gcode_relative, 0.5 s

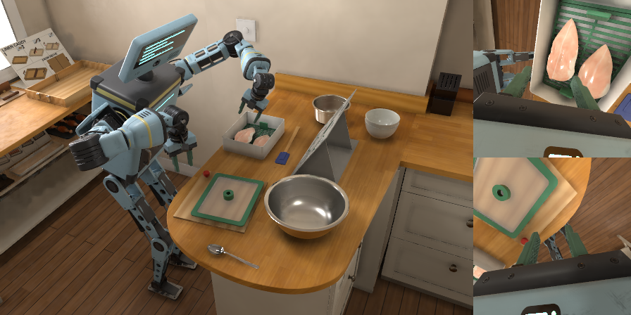R 358 -248 194, 0 0 -100, -55 -83 0, 46. L 429 239 143, -41 5 -91, 91 -9 -41, 72. Base. Camera 1042 -1283 1107, -33 74 -59, 93 37 -6

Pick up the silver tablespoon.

T2 G91 G1 X-3.4 Y-10.0 Z24.8 A-1.0 B-7.9 C-0.1 S72.4
